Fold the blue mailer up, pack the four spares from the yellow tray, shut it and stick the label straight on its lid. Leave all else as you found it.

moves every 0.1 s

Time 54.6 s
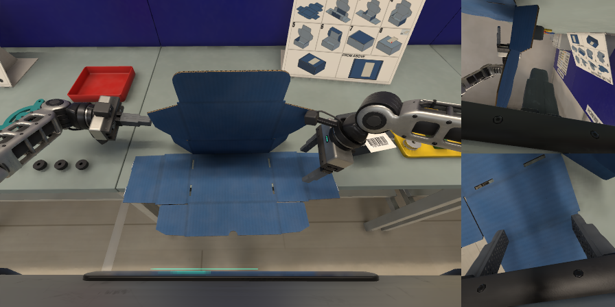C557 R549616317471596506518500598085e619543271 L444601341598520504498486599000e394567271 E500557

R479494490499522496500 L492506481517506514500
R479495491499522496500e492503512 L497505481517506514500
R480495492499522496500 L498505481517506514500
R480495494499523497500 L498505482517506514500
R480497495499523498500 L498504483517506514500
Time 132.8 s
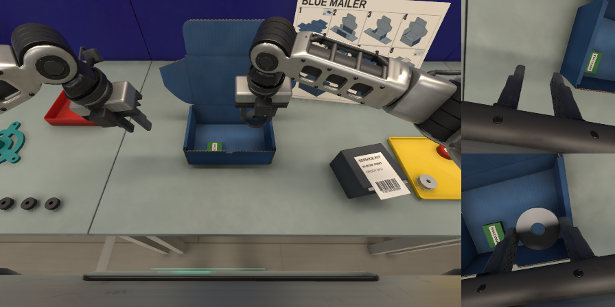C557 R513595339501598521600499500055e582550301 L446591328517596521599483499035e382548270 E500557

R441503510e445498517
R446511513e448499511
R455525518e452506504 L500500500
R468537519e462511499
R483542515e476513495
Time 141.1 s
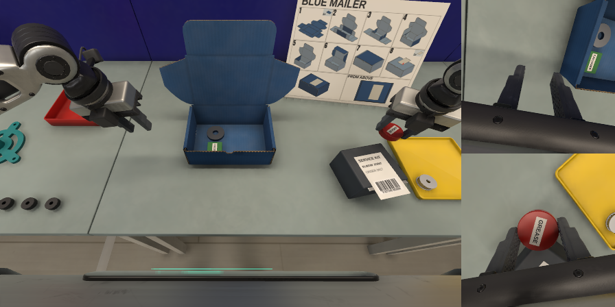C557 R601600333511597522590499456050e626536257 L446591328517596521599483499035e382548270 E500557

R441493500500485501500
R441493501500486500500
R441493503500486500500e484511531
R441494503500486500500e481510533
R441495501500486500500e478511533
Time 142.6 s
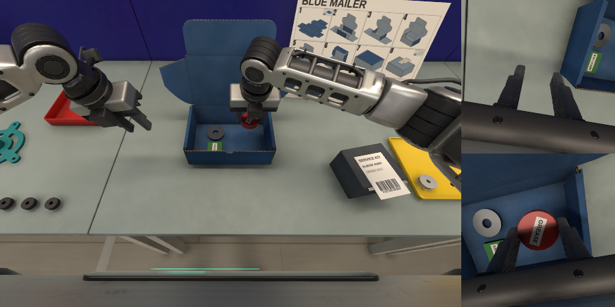C557 R512606347501597524600499500050e576555301 L446591328517596521599483499035e382548270 E500557

R494538507e489512498
R499533503
R500525500
R500515500
R501509500
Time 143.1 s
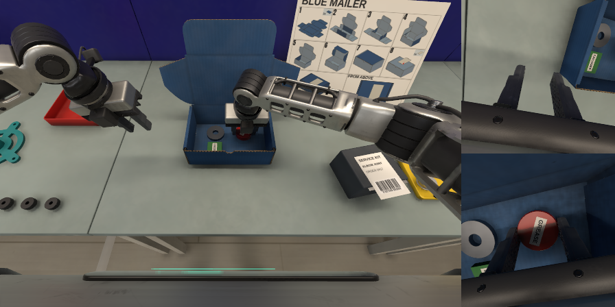C557 R510621349500597524600500500050e572560300 L446591328517596521599483499035e382547270 E500557

hold
hold
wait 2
R500501500500500500515
R500501500500500500512
hold
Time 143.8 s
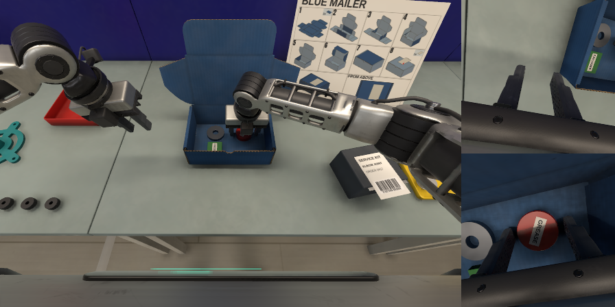C557 R510622349500597525600500500062e572561299 L446591328517596521599483499035e382547270 E500557

hold
R501486499
R503463497
R507448492
R512448484e520479503
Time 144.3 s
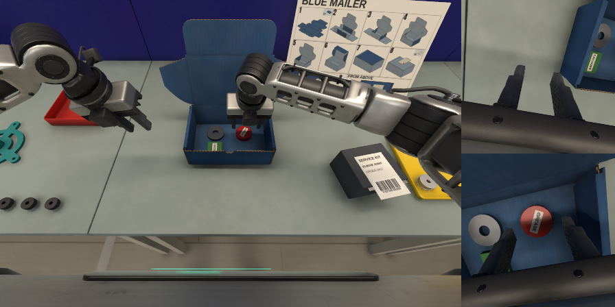C557 R511609347500597525600500500062e576556301 L446591328517596521599483499035e382547270 E500557

R524459482e529481497
R539474483
R550486484
R553492484
R554495487
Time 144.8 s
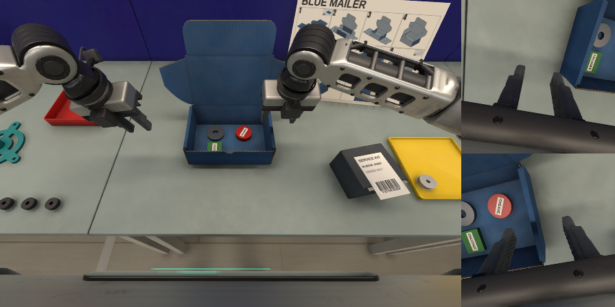C557 R533595338500597525600500500062e597550293 L446591328517596521599483499035e382548270 E500557

R556497492
R557498499498500500500
R556499508e528485473
R556500513498500499500
R556500515
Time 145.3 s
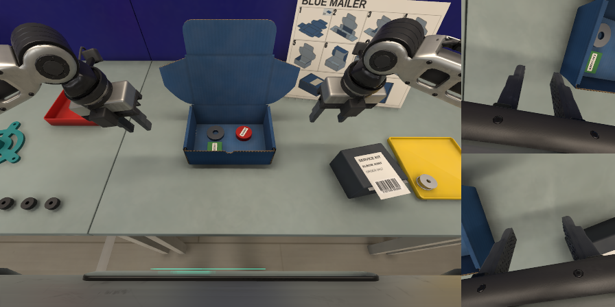C557 R564594339500597523600500500062e616543276 L446591328517596521599483499035e382547270 E500557

R556499513499499500500
R556499509498497500500
R554501498499492500500
R550505482499486499500
R547507471499482499500
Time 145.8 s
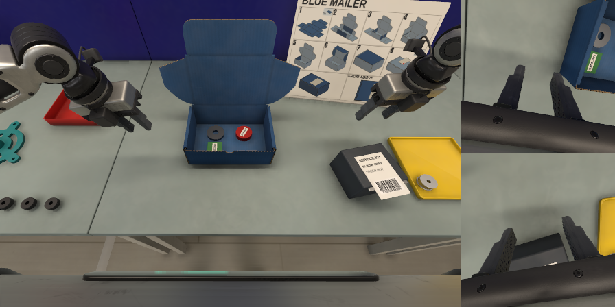C557 R594595339498598520599500513062e624537262 L446591328517596521599483499035e382547270 E500557

R544507467499479499500
R543507466499479499500
R543508465499479500500
R544508464499479500500
R544507464499478499500
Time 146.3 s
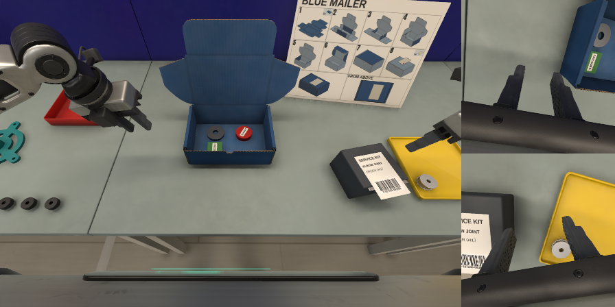C557 R618599320491598516587500550062e630527242 L446591328517596521599483499035e382547270 E500557

R541513467499480499500
R535524471499483500500
R524529479500488500500
R511526491
R501518498
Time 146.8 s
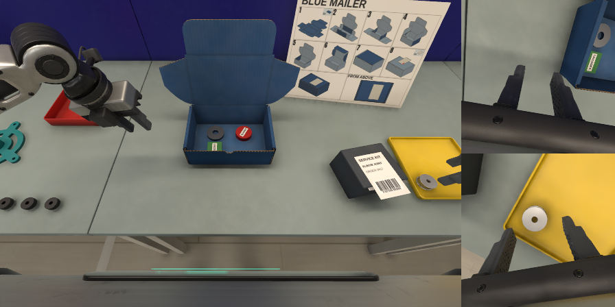C557 R634610308488598513571500571062e630524237 L446591328517596521599483499035e382547270 E500557

R499508500
hold
hold
hold
R498504500499500500490
R497508499
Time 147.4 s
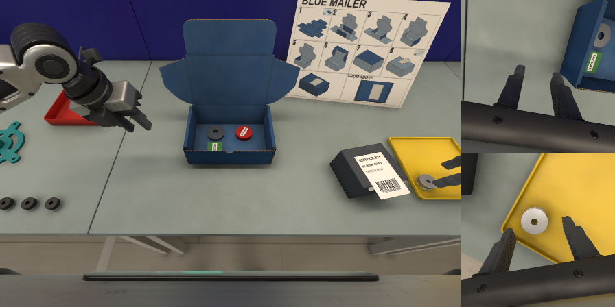C557 R634613308488598512571500571055e630525238 L446591328517596521599483499035e382547270 E500557

R498512498
R500515499
R500516500
R499514500
R499510500
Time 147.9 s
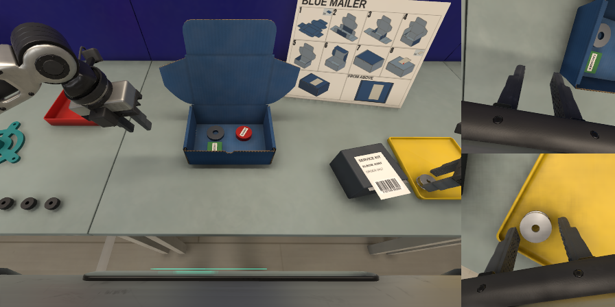C557 R633621307488599512571500571052e630528240 L446591328517596521599483499035e382547270 E500557

R500506500
R501503500
hold
hold
hold
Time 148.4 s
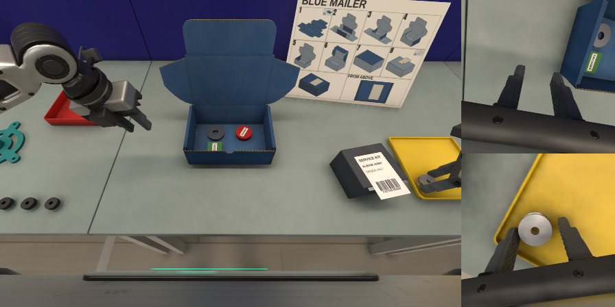C557 R633622307488599512571500571052e630529241 L446591328517596521599483499035e382547270 E500557

R499500500500499500460 L500500500500500500520
R499499500500499500460
R500499499500500500460
R500496500
R497475501500502500500
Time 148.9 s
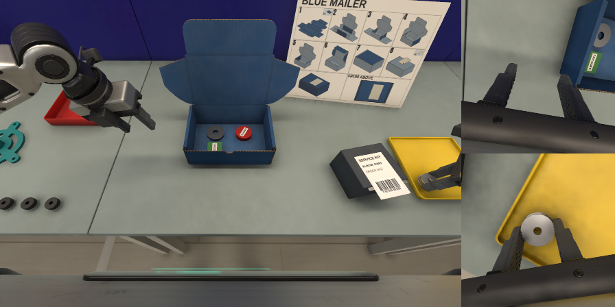C557 R632620307488599512571500571039e630528241 L446591328517596521599483499055e382547270 E500557

R493455505501504500500
R481456512500511500500
R468469521500518500500 L500499501499499499500
R462480526500521500500 L502493506493493496500
R460485527500522500500 L503486511488486492500
